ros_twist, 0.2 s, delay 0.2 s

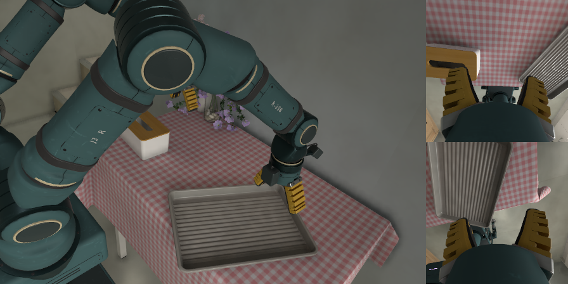R 504 -401 273, 6 -2 -100, -11 -99 2, 77. L 617 83 261, 8 -2 -100, -11 -99 1, 77. Camera -12 -640 779, 61 55 -57, 72 -69 11

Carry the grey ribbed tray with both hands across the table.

right_twist: {linear: {x: 0.024, y: -0.018, z: -0.147}, angular: {x: -0.09, y: -0.24, z: -0.37}}
right_gripper: {position: 0.064}
left_twist: {linear: {x: -0.017, y: -0.187, z: -0.111}, angular: {x: -0.08, y: -0.29, z: -0.36}}
left_gripper: {position: 0.064}
